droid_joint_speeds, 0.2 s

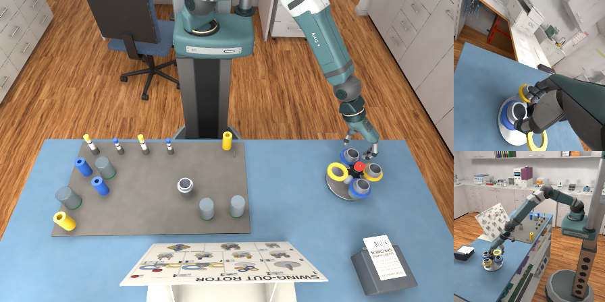R joints -47 55 77 10 -2, 528 531 131, 3 1 -100, 66 75 3, 51, tips 15 14 125, 22 80 126, 4 80 125. Torso joints 748. Base. Camera 1039 51 862, -56 5 -83, 2 100 4

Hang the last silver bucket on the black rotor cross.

[0.09, -0.48, 0.26, 0.21, 0.01, 0.46, 0.000, 0.000, 0.000, 0.000, 0.000, 0.000, 0.000, 0.000, 0.000, 0.000, 0.000, 0.000, 0.00]
